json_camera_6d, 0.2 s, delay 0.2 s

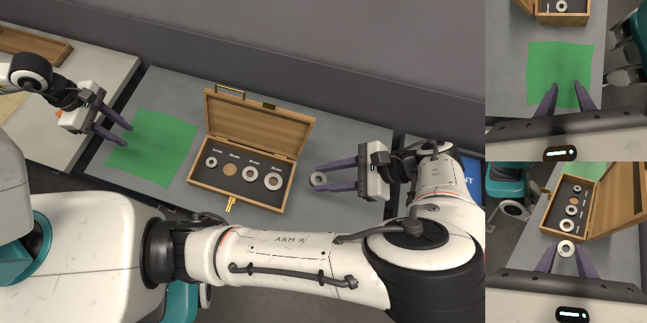R 214 48 625, -58 19 79, 19 -92 35, 44. L -357 -81 686, 27 38 88, -15 92 -36, 42. Base. Camera 725, -1 -36 -93
{"right": {"position": [0.214, 0.048, 0.625], "rotation": [-0.793, -0.352, -0.497, 0.187, -0.917, 0.351], "gripper": 0.044}, "left": {"position": [-0.357, -0.081, 0.686], "rotation": [0.952, 0.034, -0.304, -0.147, 0.923, -0.356], "gripper": 0.042}, "base": [0.000, 0.000, 0.000]}

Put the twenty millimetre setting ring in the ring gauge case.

{"right": {"position": [0.154, 0.040, 0.629], "rotation": [-0.777, -0.415, -0.473, 0.268, -0.899, 0.348], "gripper": 0.033}, "left": {"position": [-0.365, -0.084, 0.699], "rotation": [0.956, 0.074, -0.285, -0.176, 0.920, -0.351], "gripper": 0.042}, "base": [0.000, 0.000, 0.000]}
